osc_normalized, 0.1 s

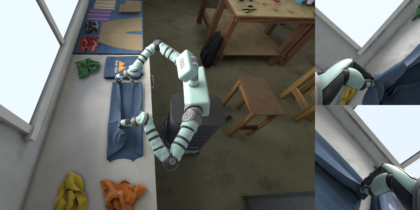R 689 -186 843, 30 3 -95, 95 10 31, 0, tips 12 29 105, 18 41 105, 3 41 106. L 571 279 942, 37 4 -93, -92 -11 -37, 0, tips 13 -31 105, 18 -41 105, 4 -39 106. Base. Camera 380 711 1932, -4 -53 -85, -100 -3 6

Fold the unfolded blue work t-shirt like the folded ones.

[-0.005, 0.000, -0.007, 0.001, -0.012, 0.000, 1.00, 0.000, 0.000, 0.000, 0.000, 0.000, 0.000, 0.000, 0.000, 0.000, -0.040, -0.002, -0.055, 0.001, -0.026, 0.019, 1.00, 0.000, 0.000, 0.000, 0.000, 0.000, 0.000, 0.000, 0.000, 0.000, 0.000, 0.000, 0.000]
